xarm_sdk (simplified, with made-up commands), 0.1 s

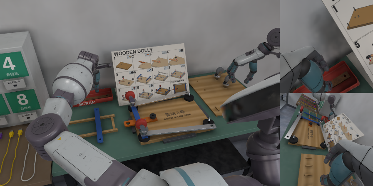R 737 -379 164, 0 0 -100, 50 87 0, 39, tips 21 28 153, 30 87 155, 6 87 154. L 1009 332 82, 0 0 -100, -100 0 0, 33, tips 21 -31 153, 30 -84 155, 6 -84 154. Base. Camera -89 341 771, 80 -19 -57, -25 -97 -3
right.set_servo_cartesian([736.8, -378.8, 164.0, 180.0, 0.1, 150.1])
right.set_gripper_position(276)
right.move_thumb(21.3, 28.3, 152.9)
right.move_index(29.9, 87.5, 154.7)
right.move_middle(6.0, 87.1, 154.2)
left.set_servo_cartesian([1008.6, 332.1, 82.2, -179.8, 0.2, -89.9])
left.set_gripper_position(233)
left.move_thumb(21.1, -31.3, 152.9)
left.move_index(29.6, -84.4, 155.0)
left.move_middle(5.7, -84.3, 154.1)
base.move(0.0, 0.0, 0.0)

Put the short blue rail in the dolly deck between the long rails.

right.set_servo_cartesian([736.5, -378.8, 164.0, 180.0, 0.1, 150.1])
right.move_thumb(21.3, 28.3, 153.0)
right.move_index(29.8, 88.3, 154.7)
right.move_middle(6.0, 86.5, 154.1)
left.set_servo_cartesian([1003.5, 332.9, 93.2, -179.8, 0.2, -92.4])
left.set_gripper_position(265)
left.move_thumb(21.1, -27.3, 152.9)
left.move_index(29.6, -88.4, 154.0)
left.move_middle(5.7, -88.3, 154.1)
base.move(0.1, -0.1, 0.0)
